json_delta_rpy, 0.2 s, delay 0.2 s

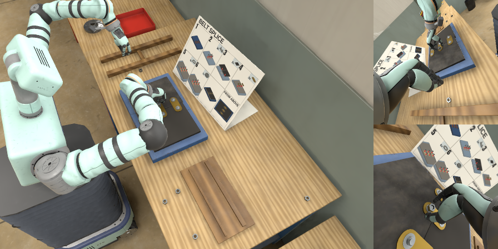R 518 17 913, 0 -1 -100, 100 5 0, 19, tips 12 17 104, 13 62 105, 5 37 62. L 470 271 1004, -1 1 -100, -42 91 1, 0, tips 11 -40 102, 18 -37 104, 3 -41 105. Base. Camera 290 -717 1887, 25 50 -83, 90 -44 0

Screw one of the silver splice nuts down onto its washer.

{"right": {"position": {"x": -0.2, "y": -0.5, "z": -0.2}, "rotation": {"roll": 0.1, "pitch": 0.2, "yaw": 22.6}}}
